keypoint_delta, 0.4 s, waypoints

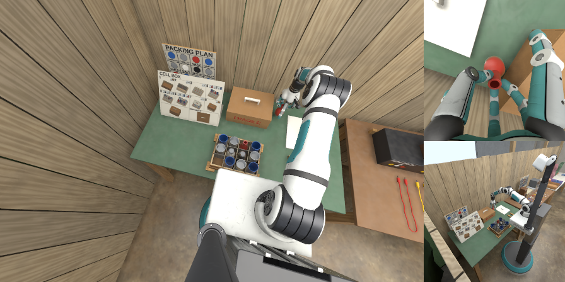R 464 845 649, 0 100 1, -71 -1 70, 20, tips 0 -17 147, 92 -30 144, 11 16 147, -11 14 146, -95 -31 143. Base. Camera 965, 0 90 43, 100 0 0

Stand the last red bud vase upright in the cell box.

R486419489490500510512500489t500513493i498501501m493489494r507492494l505501502 B500500500
